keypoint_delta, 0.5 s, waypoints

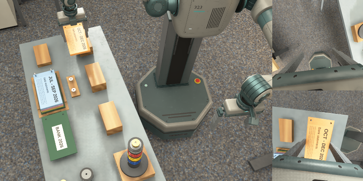R -280 1072 1026, 0 100 1, 95 0 32, 105. L 400 959 473, 0 100 0, -99 0 -12, 128. Base. Camera 1986, 3 84 54, 100 -4 0

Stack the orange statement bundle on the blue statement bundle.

R424500315511499499490499498 L499500499 B500500500
